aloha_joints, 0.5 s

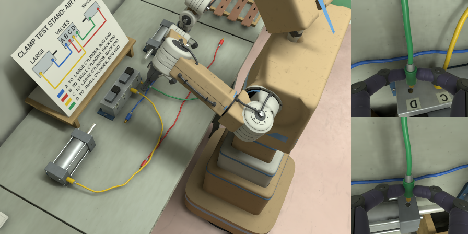R joints 108 3 -125 89 -46 -1 89, 482 -64 37, 32 16 -93, 0 99 17, 9, tips 0 -14 131, 0 12 131. L joints 108 -6 -128 84 -62 1 87, 481 121 31, 34 16 -93, 0 98 17, 10, tips 0 15 129, 0 -11 130. Torso joints 489. Base. Camera -13 847 1254, 23 -46 -86, -89 -46 1
[1.889, -0.099, -2.230, 1.461, -1.078, 0.011, 1.521, 0.08, 0.000, 0.015, 0.129, 0.000, -0.011, 0.130, 1.888, 0.055, -2.181, 1.554, -0.795, -0.019, 1.556, 0.07, 0.000, -0.014, 0.131, 0.000, 0.012, 0.131, 0.489, 0.000, 0.000, 0.000]

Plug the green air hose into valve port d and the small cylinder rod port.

[1.842, -0.107, -2.202, 1.313, -1.106, 0.043, 1.401, 0.00, 0.000, 0.006, 0.124, 0.000, 0.003, 0.122, 1.863, 0.027, -2.187, 1.358, -0.800, 0.176, 1.462, 0.00, 0.000, -0.003, 0.124, 0.000, -0.004, 0.120, 0.490, 0.000, 0.000, 0.000]
